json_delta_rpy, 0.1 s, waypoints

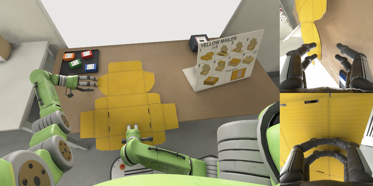R 285 3 735, 50 -2 -86, -86 3 -50, 0, tips 19 -5 130, 18 4 130, -18 5 130, -18 -5 130. L 577 209 811, 10 -82 -56, 18 57 -80, 52, tips 18 34 146, 18 -34 146, -18 -34 146, -18 34 147. Base. Camera 98 -8 1496, 49 -7 -87, -13 -99 0

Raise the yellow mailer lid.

{"right": {"position": {"x": -0.1, "y": -0.3, "z": 0.0}, "rotation": {"roll": 0.1, "pitch": 0.8, "yaw": 0.0}, "thumb": {"thumb_x": -0.3, "thumb_y": 17.9, "thumb_z": -14.5}, "index": {"index_x": 0.0, "index_y": -27.2, "index_z": -24.2}, "middle": {"middle_x": 0.0, "middle_y": -27.8, "middle_z": -24.4}, "ring": {"ring_x": 0.0, "ring_y": 28.6, "ring_z": -24.7}}, "left": {"position": {"x": 2.8, "y": -21.8, "z": 4.0}, "grip": 0.42, "thumb": {"thumb_x": 0.0, "thumb_y": 0.3, "thumb_z": 0.0}, "index": {"index_x": 0.0, "index_y": -0.4, "index_z": 0.1}, "middle": {"middle_x": 0.0, "middle_y": -0.4, "middle_z": 0.0}, "ring": {"ring_x": 0.0, "ring_y": 0.4, "ring_z": 0.1}}, "base": {"forward": 0.3, "left": 0.0, "turn_left": 0.0}}
